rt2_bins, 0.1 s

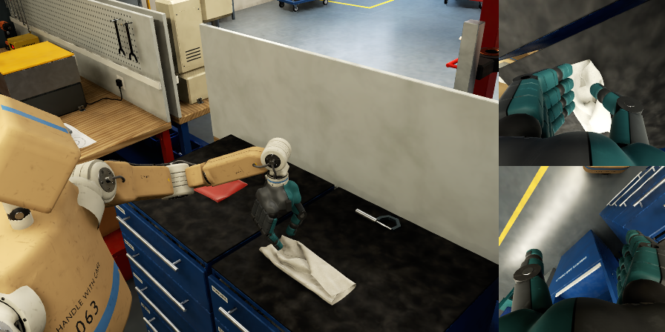R 660 -242 103, 0 0 -100, 0 100 0, 156, tips 0 -96 181, 43 93 184, 14 93 184, -14 93 184, -43 93 184. L 466 481 70, 1 0 -100, 91 42 1, 32, tips 0 30 180, 43 -27 183, 14 -27 183, -14 -27 183, -43 -27 183. Camera 521 -673 1001, -10 85 -52, 99 7 -7

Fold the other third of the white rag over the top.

0 128 128 128 128 128 128 0 128 128 128 128 128 128 128 128 128 128 128 128 128 128 128 129 128 123 128 129 122 217 128 129 129 128 128 128 128 128 128 128 128 128 128 128 128
